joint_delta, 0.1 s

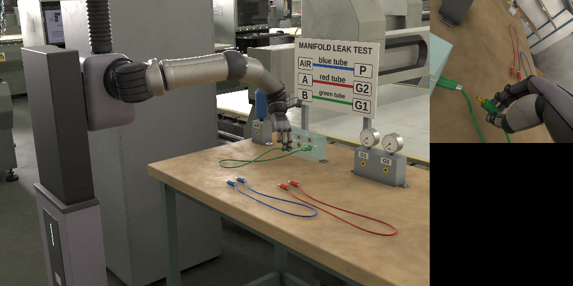R joints 99 22 48 57 101 95 -30, 555 -243 61, 1 0 -100, -51 -86 0, 8, tips 12 27 104, 21 48 106, 5 47 105, -8 37 47. Torso joints 779. Base. Camera -571 -1439 569, 55 78 -29, 81 -59 -4

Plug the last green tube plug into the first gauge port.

R500500500500500500500492t502517495i498491497m500493497r500500500 B500500500
